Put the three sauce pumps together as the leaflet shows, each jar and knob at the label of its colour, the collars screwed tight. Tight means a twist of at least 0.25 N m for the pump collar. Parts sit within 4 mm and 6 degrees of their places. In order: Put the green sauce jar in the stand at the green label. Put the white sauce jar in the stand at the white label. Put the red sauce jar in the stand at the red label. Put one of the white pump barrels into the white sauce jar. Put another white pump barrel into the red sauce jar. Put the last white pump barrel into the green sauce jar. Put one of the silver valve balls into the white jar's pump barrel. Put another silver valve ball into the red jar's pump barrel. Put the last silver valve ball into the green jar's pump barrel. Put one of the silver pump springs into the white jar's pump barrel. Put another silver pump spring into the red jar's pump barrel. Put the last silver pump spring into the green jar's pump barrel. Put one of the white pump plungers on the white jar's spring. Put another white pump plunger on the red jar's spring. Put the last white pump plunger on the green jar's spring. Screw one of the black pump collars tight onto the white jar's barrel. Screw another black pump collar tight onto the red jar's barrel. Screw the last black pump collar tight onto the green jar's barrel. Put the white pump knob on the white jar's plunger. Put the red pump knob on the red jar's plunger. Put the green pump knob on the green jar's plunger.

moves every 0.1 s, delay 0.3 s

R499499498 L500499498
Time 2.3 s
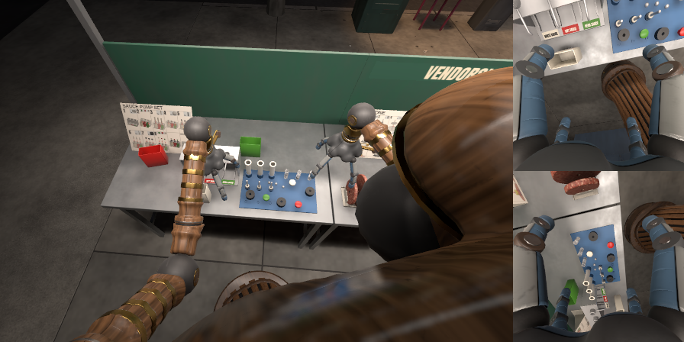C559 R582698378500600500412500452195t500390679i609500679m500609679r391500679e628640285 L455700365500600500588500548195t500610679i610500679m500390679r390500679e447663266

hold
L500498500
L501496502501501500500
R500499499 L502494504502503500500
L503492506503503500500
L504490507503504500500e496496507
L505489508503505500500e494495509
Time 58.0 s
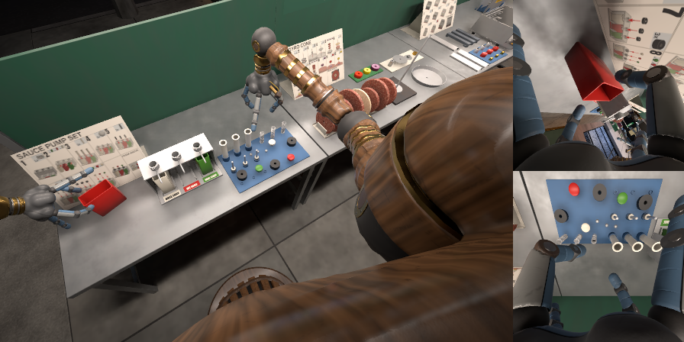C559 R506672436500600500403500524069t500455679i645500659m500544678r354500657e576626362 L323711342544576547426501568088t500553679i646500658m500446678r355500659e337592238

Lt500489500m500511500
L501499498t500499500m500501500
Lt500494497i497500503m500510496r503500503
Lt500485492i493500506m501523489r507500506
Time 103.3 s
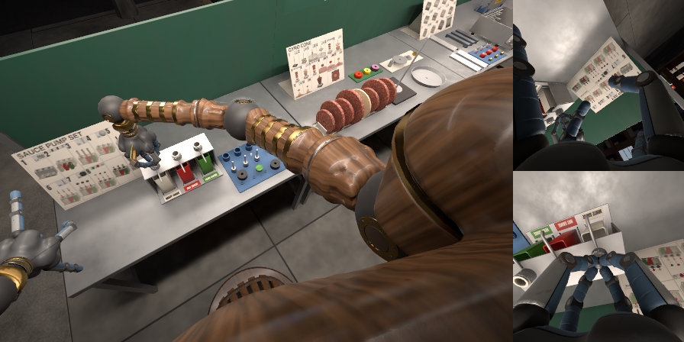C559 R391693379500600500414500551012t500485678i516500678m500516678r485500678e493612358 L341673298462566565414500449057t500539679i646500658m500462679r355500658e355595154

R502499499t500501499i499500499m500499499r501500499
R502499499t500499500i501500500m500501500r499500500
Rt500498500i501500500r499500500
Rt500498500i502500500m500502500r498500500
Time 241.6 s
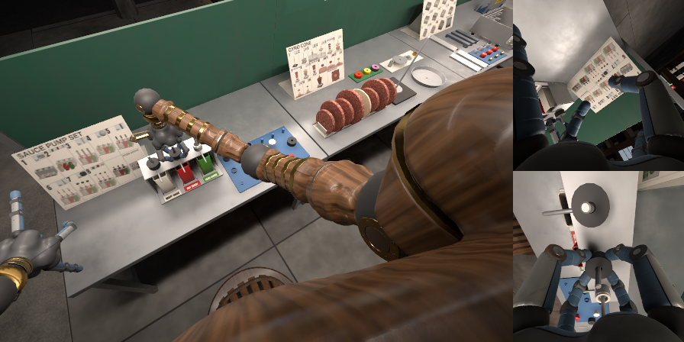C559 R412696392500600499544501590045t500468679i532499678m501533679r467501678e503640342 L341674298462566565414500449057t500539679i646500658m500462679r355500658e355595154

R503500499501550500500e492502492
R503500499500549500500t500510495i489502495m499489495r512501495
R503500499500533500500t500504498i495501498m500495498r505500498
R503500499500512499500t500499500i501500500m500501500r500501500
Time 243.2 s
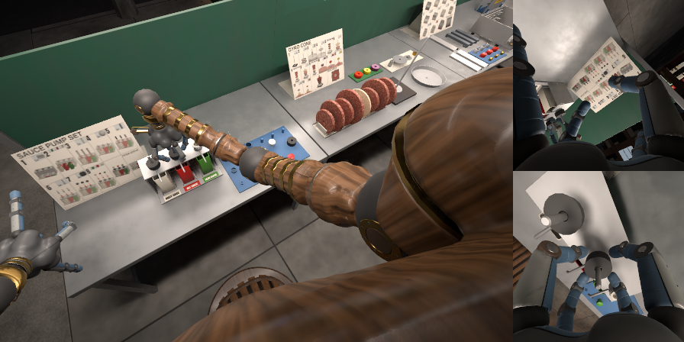C559 R412696392500600501560499580062t500459679i540500678m500541679r460500679e503640341 L341673298462566565414500449057t500539679i646500658m500462679r355500658e355595154

R502499500499450500500
R502499499499450500500e504489513
R502499499499450500500
R502498500500450500500
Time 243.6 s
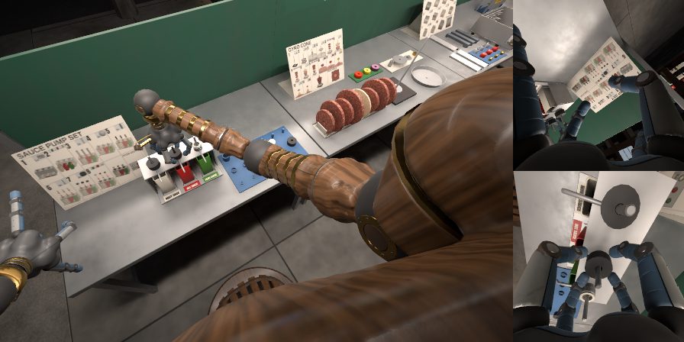C559 R412696392500600501485499599061t500459679i540500678m500541679r460500679e505638346 L340673298462566565414500449057t500539679i646500658m500462679r355500658e355595154

R501499500500450501500
R501499500499451501500
R501499499499452500500e501486512
R501499499500452500500
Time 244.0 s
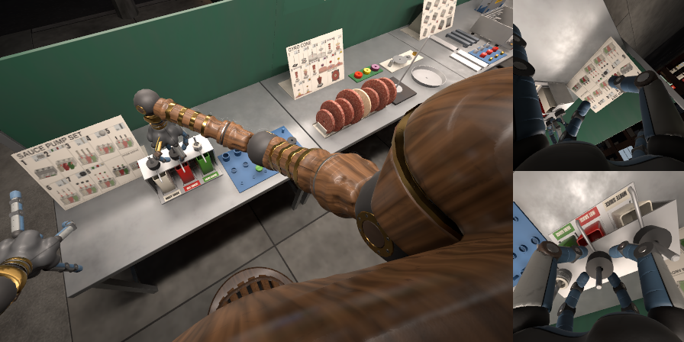C559 R412696392501600500426500567061t500459679i540500678m500541679r460500679e508634351 L340673298462566565414500449057t500539679i646500658m500462679r355500658e355595154

R502499500500452500500
R502499499500452500500
R501498500500452500500
R501498500499452500500e499486510
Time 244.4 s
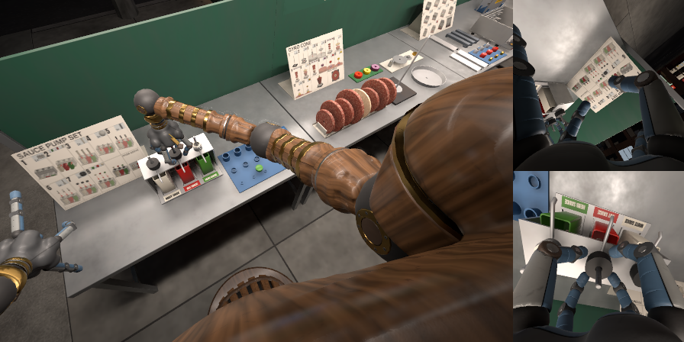C559 R412697392500600500401500487061t500459679i540500678m500541679r460500679e510630356 L340673298462566565414500449057t500539679i646500658m500462679r355500658e355595154

R501498500499452500500e500483512
R502499500500452500500e500482512
R502499500500452500500
R502498499499452501500
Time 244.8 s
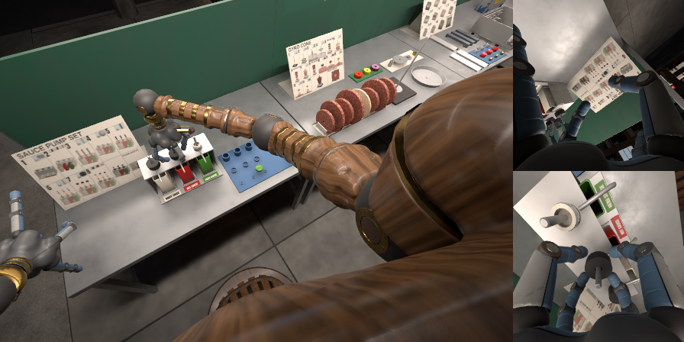C559 R412696392500600500437500422061t500459679i540500678m500541679r460500679e511625360 L340673298462566565414500449057t500539679i646500658m500462679r355500658e355595154

R502498499499453501500
R502499499500452500500t500502500i499500500m500498500r501500500e498485508
R501499499500450500500t500505500i496500500m500495500r504500500e497470515
R501498500500451501500t500505500e495457520
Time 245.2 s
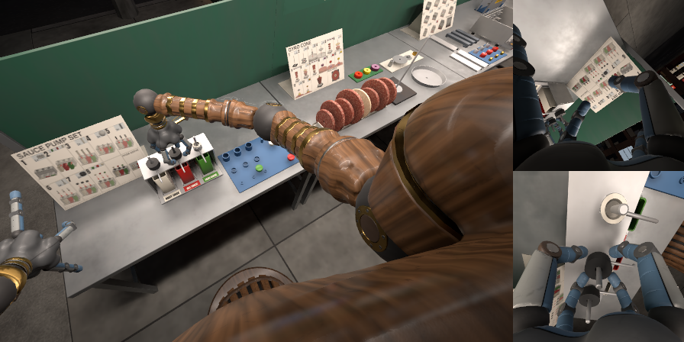C559 R412697392501600500498500400061t500459679i540500678m500541679r460500679e513619364 L340673298462566565414500449057t500539679i646500658m500462679r355500658e355595154

R502498501500469501500t500505500i496500500m500495500r504500500e495468513
R503498500499489500500t500505500i496500500m500495500r504500500
Rt500505500i496500500m500495500r504500500
Rt500500499i496500500m500495500r504500500
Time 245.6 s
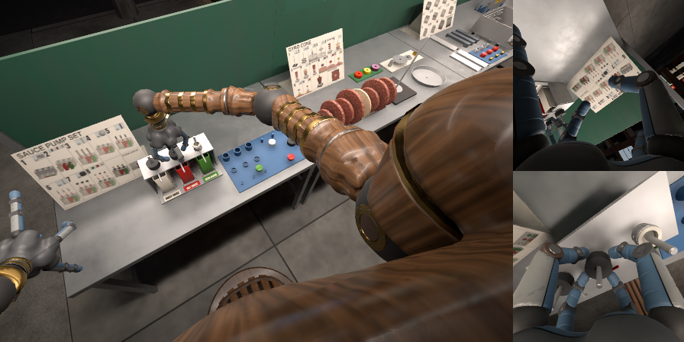C559 R411696391500600501575500433054t500464679i538500678m500537679r462500679e512606370 L340673298462566565414500449057t500539679i646500658m500462679r355500658e355595154

R501499499500503500500t500500499i496500500m500499500r500501500
R501499499500521501500t500502499i501500500r501500499e499522490
R501499499500542501500t500507498i495501498m499494497r506500497e499544479
R502501499500550500500t500510497i489501495m499487494r512500495e496541477
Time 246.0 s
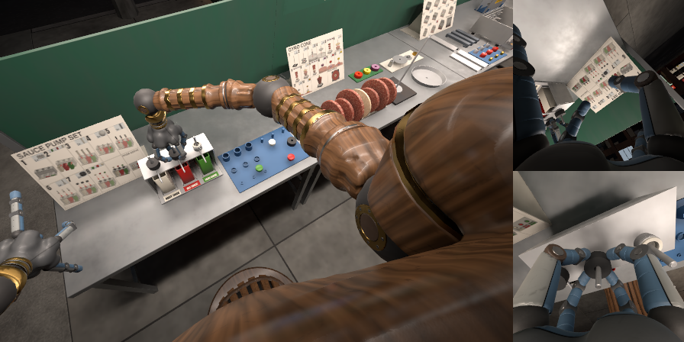C559 R412696391500600500581500441047t500466680i534500679m500533679r465500679e512604372 L340673298462566565414500449057t500539679i646500658m500462679r355500658e355595154

R502501500501550499500t500512495i484500493m499483492r516500493
R502500499501550499500i486500494r515500494
R502500499500549500500
R502499500500548500500m500484493
